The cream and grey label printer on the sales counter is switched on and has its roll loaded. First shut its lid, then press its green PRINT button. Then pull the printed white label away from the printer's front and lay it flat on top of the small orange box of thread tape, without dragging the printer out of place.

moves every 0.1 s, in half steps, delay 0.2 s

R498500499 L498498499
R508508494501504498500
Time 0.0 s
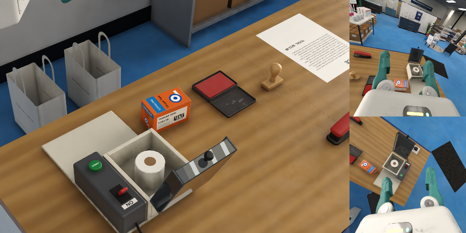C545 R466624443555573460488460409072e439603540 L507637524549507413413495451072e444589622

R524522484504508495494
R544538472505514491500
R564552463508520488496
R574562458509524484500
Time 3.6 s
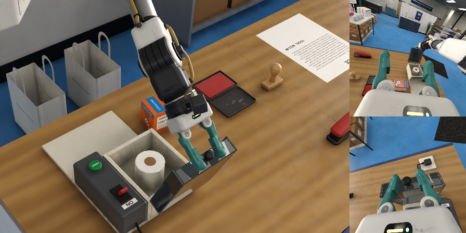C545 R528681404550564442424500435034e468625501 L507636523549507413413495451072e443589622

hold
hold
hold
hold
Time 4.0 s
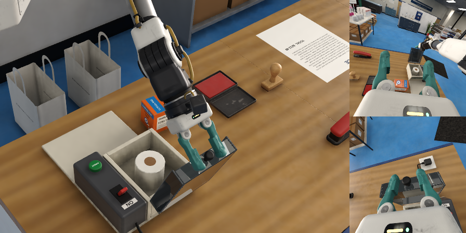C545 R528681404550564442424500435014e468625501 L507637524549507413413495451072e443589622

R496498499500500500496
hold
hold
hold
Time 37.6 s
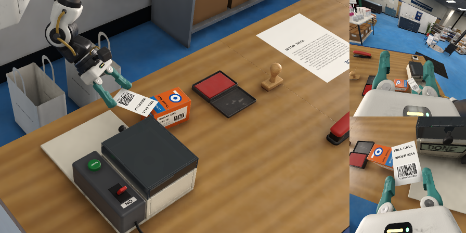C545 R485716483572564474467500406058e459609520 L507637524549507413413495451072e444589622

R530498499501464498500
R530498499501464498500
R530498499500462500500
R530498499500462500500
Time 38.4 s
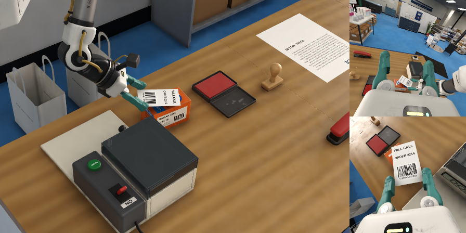C545 R498716483576564513518499402058e463614513 L507637524549507413413495451072e444589622

R519506500500462500500
R510508501501464498500
R504510501500470500500
R500510500500478500500
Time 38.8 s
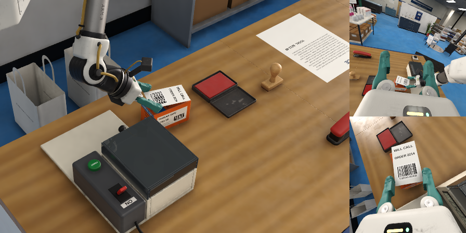C545 R502717483569564533543500410058e466618509 L507637523549507413413495451072e444589622

R500506500500486500500
R500502500500492500500
hold
hold
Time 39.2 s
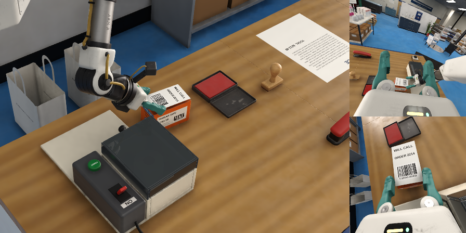C545 R503719483564564541554500416059e466622508 L507637523549507413413495451072e444589622

hold
R496500501
R496504501
R496506499
R498508499
R496508499500502500500
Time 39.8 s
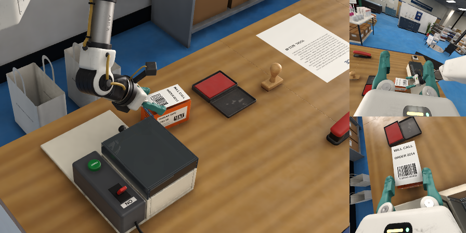C545 R503720483564564541554500416059e467622508 L507637523549507413413495451072e444589622

R496506499
R496504499
R498498499
hold
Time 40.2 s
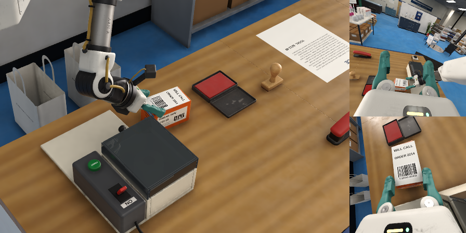C545 R502721483565564541553500415059e467624507 L507637524549507413413495451072e444589622

hold
hold
hold
hold
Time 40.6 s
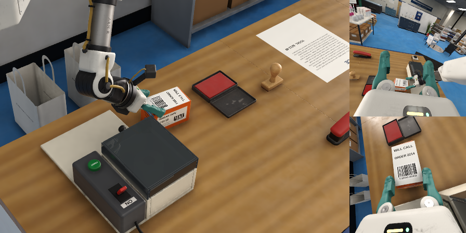C545 R502721483565564541553500415059e467623507 L507637523549507413413495451072e444589622

hold
R498498499501500498514
hold
hold
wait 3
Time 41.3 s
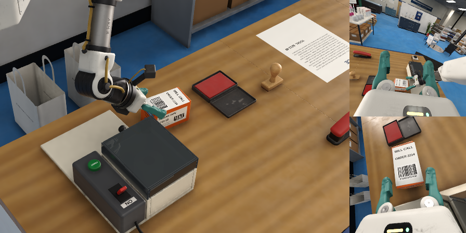C545 R502721483565564541553500415072e467624507 L507637523549507413413495451072e444589622

R496496499
R492480498
R487462494
R474446483
R460434475
R454436471
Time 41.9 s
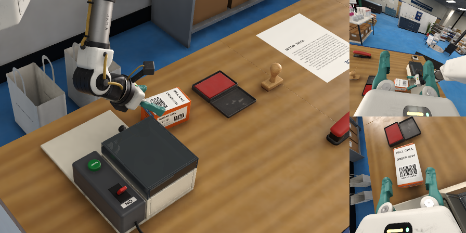C545 R501716482565564541553499415072e466618508 L507637523549507413413495451072e444589622

R454444471
R465460479
R477474487
R489488495
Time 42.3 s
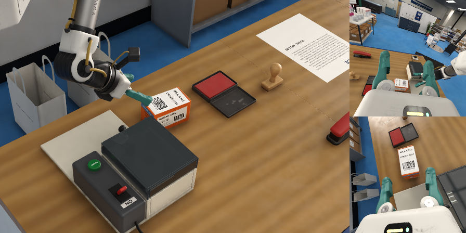C545 R491703476565564540553499415072e465611507 L506637523549507413413495451072e444589622

hold
R498498499
hold
hold
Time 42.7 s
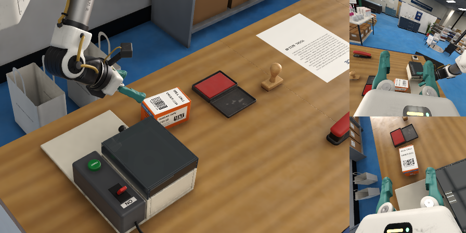C545 R490701475565564541553500415072e465610507 L507637523549507413413495451072e444589622

hold
hold
hold
hold
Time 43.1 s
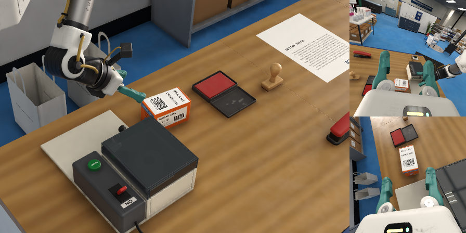C545 R490701475565564541553500415072e465610507 L507637523549507413413495451072e444589622

hold
hold
hold
hold
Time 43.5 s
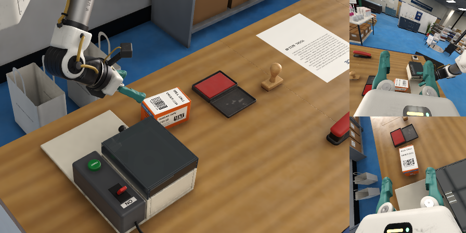C545 R490701475565564541553500415072e465610507 L507637523549507413413495451072e444589622

done
